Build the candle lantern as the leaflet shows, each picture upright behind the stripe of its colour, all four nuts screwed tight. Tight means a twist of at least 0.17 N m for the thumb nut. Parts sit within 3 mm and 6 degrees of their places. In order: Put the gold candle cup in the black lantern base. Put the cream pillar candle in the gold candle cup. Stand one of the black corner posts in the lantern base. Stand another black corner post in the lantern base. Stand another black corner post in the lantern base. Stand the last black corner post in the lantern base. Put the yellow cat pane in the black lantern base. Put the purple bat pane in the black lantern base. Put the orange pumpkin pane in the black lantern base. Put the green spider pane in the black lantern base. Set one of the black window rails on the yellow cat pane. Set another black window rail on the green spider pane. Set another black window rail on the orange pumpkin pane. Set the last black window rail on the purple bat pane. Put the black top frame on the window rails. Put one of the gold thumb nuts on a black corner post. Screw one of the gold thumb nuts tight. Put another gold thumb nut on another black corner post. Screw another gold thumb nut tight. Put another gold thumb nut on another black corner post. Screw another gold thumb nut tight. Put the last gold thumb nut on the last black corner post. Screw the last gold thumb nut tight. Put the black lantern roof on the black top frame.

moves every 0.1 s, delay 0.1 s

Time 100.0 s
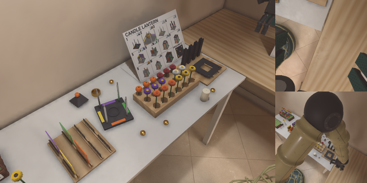C546 R656638491500600500570500571112e640473439

hold
Re493502499
Re483505497
R499499499e476507495
Re472508494
Re471510495
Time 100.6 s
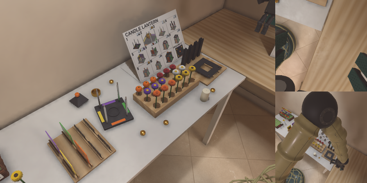C546 R656638491500600500570500571112e630476437

Re470512494
Re468515494
R500500500e466517493
Re465519493
Re464521492
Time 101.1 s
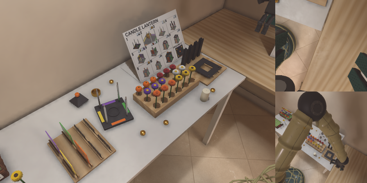C546 R656638491500600500570500571112e613484433

Re464524492
Re465526492
Re465529491
Re465532491
Re466534491
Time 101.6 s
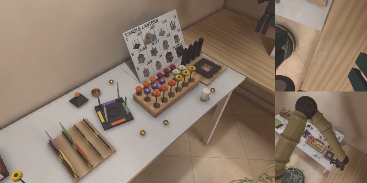C546 R656638491500600500570500571112e593499428

Re467536491
Re469538491
Re471540491
Re474540492
Re475543492
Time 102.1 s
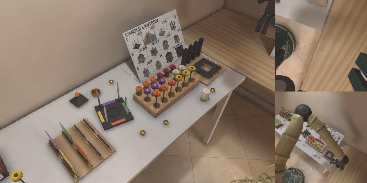C546 R656638491500600500570500571112e577520423

Re477545492
Re480546492
Re482547492
Re486545493
Re488545493
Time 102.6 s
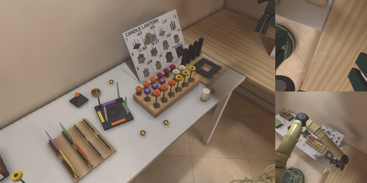C546 R656638491500600500570500571112e566544419

Re490548494
Re492547494
hold
hold
hold
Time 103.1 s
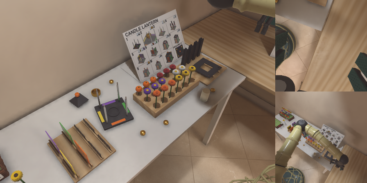C546 R656638491500600500570500571112e563561416

hold
hold
hold
B501500503
B502500511
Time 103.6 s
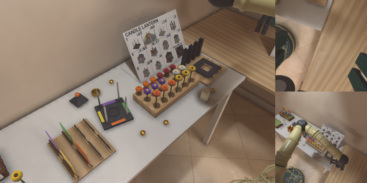C546 R655638491500600500570500572112e563561416

R499500500 B504500523
R497500500 B506500535
B508500546
Re497528494 B510501556
R499499499 B512501564
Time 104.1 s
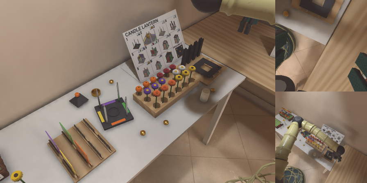C546 R625638492500600500559500581112e544562404

R498500499 B513501570
B514501574
B514501577
Re499524495 B514501577
R500499499e500524497 B514501575
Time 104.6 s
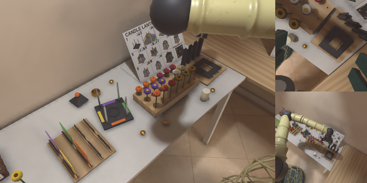C546 R567638481500600500534500594112e515565374

B513501570
B512501564
B511501556
R502500500 B509500547
R502500500 B507500536
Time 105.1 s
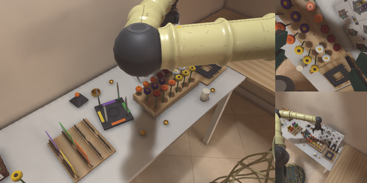C546 R524638461500600500512500599112e497569344

R502500501 B504500525
B502500512
R503499501
hold
hold
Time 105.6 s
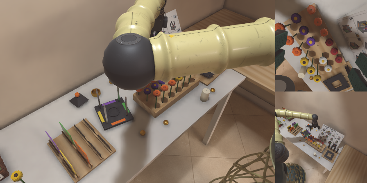C546 R517638456500600500507500600112e495569338

hold
hold
hold
R489507499500497500473
R476514499500494500500e501507495
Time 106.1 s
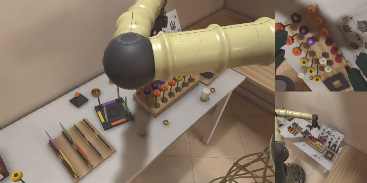C546 R515639456500600500505500600110e495569338

R465521499500491500500e502513496
R458525500500489500500e501516497
R455527500500488500500e501514500
R454529500500488500500e501516500
R453527500501488501500e501514503
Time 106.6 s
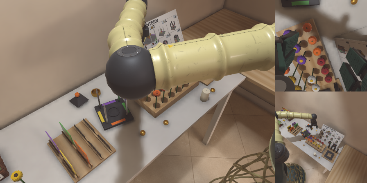C546 R492653456501600500485501599085e495577337

R454530499500488501500e501517503
R454529499500488502500e501517505
R455529499500488502500e500515509
R457530499501488501500e500515510
R458531499501489501500e501518510
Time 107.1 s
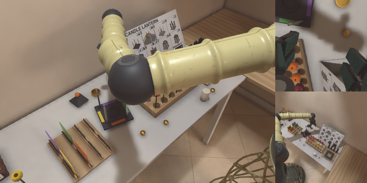C546 R468669455501600500463501593085e496586341

R458532499500489501500e501518514
R459534500500489501500e501518517
R460536500500490501500e502521518
R464538499500491501500e502522520
R470534499501492502500e502518517
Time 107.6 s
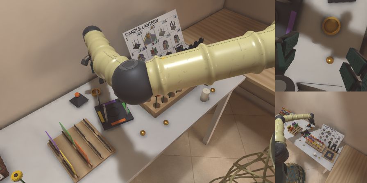C546 R446688455502600499446501584085e496597351

R478526499501494502500e502514514
R488514499e502508506
hold
R500499500500500501500
hold
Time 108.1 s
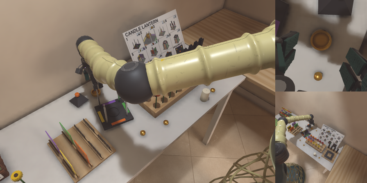C546 R440696454500600500441500581085e497600355

R500501500500500500490
R500509499
R499519498
R499528498e504516507
R499533498500500501500e506520507
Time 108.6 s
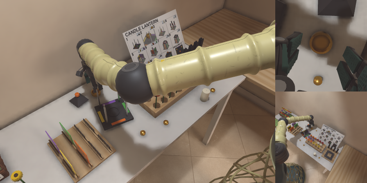C546 R439703454501600500441500581075e498604357

R501529498e505517505
R501520499
R501510499
hold
hold
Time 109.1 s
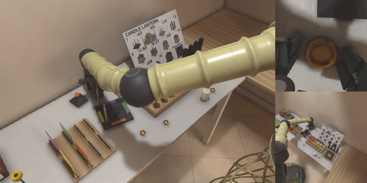C546 R440713453500600500441500581075e499609359

R500500500500500500465
hold
hold
hold
hold
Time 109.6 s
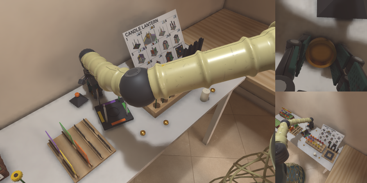C546 R440713454500600500441500581048e499609359

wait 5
R500499499
hold
hold
hold
R500485500
R500471500e496486491
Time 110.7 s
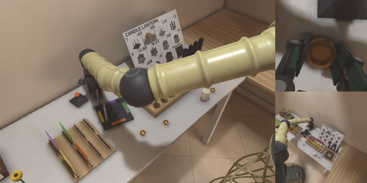C546 R440711453500600500441500581048e499608358

R499464499e495483490
R500468499e496484492
R499479500
R500493500
hold
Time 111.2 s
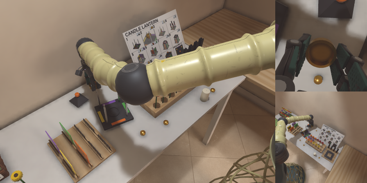C546 R439698453500600500441500581048e497601355

hold
R504487495
R508474489500501500500e498486481
R512462484500502500500e498480473
R515456480500503499500e499476468
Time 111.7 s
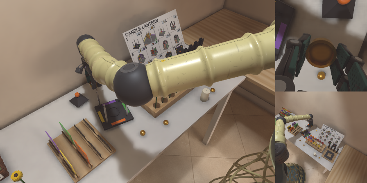C546 R443689450499600500443500582048e497596347

R517452478500504499500e500474467
R518456478500503499500e502475467
R515472481500502499500e502480476
R512487485500503499500e499471487
R511495487e495450498
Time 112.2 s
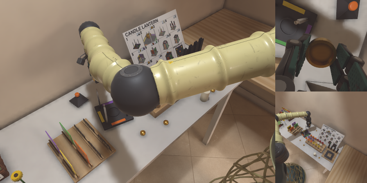C546 R451671440499600500448499585048e497582333

R509495487499502499500e496447500
R510494485
R512495483500502500500e501456498
R518496476501503500500e503438499
R524495469500505499500e507435497
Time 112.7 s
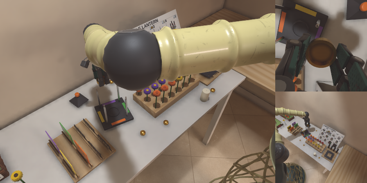C546 R458669431499600500451499587048e497554332

R526498467500505499500e509448495
R520497471500504499500e508458499
R512499480499502499500e505476500
R504500492e502491500
hold
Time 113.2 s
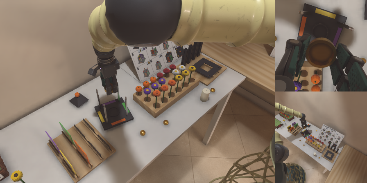C546 R467668418500600500456500590048e500536330

hold
R500511499e498498509
R501524498e495497521
R501533500e493498530
R501536501e493497536
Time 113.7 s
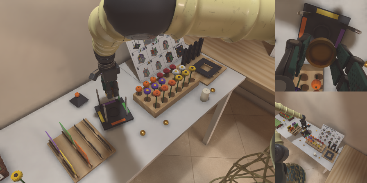C546 R467677418501600500456500590048e498536338

R501537499e493499540
R500536498e493503542
R500536499e494506542
R500537501e494514536
R500533501e495519521
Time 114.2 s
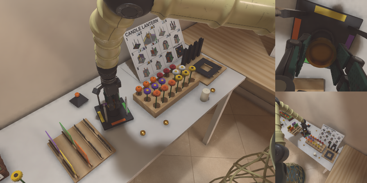C546 R467698418501600500456500590048e494540359

R500526500e496519511
R501515499e498511504
R500506499
R500502499
R500502500
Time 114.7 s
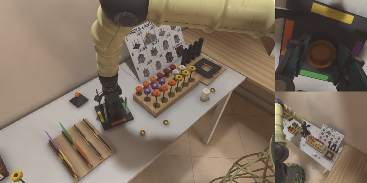C546 R467707418500600500456500590048e493546362

hold
hold
hold
R501499499
hold
R500500500
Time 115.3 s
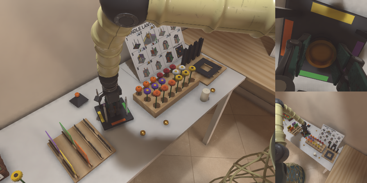C546 R467707418500600500456500590048e493546362

R500501500
R500503500
R500505500
R501505500
hold
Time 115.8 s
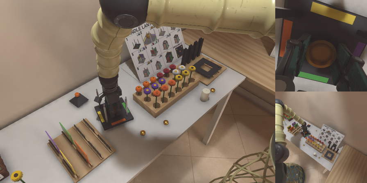C546 R467709418500600500456500590048e493547363

hold
hold
R500501499500500500516
hold
hold
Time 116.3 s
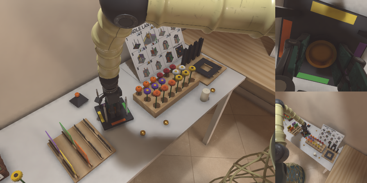C546 R467709418500600500456500590064e493547363

hold
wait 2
R500485500
R500470499500500500511e504477491
R500456499e507467485
R501448499e509463484
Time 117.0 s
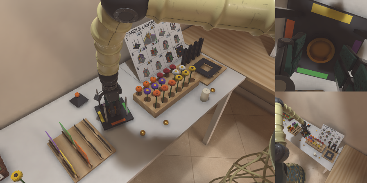C546 R467701418500600500456500590073e495538360

R500444500e512458481
R500446500
R500454501e513462496
R500463501e512467502
R500480501e507483501
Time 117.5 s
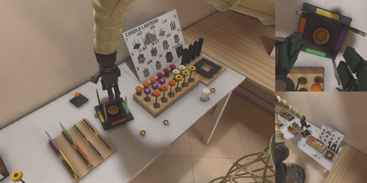C546 R467673418500600500456500590075e501517355

hold
R499500500
hold
hold
B500500493
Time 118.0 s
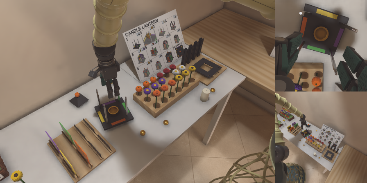C546 R467670418500600500456500590075e502516355

B500500481
B500500468
R502500502 B500500457
B500500446
R501499501 B500500437
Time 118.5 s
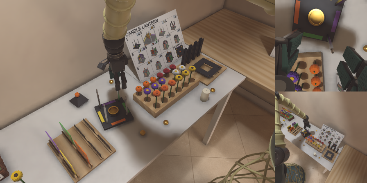C546 R480670436500600500466500594075e509516373

B500500430
R501499500500501500500 B500500426
B500500425
R501500500 B500500427
B500500431
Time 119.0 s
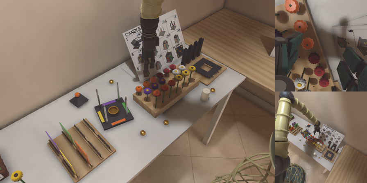C546 R520670473500600500494500600075e531516405

B500500436
R499499499 B500500445
B500500456
R498499499 B500500467
B500500480
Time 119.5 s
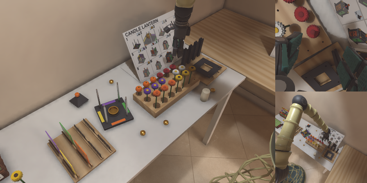C546 R556670494500600500514500599075e550516423

R498500499
R498500498
hold
R500499499500499500500
hold
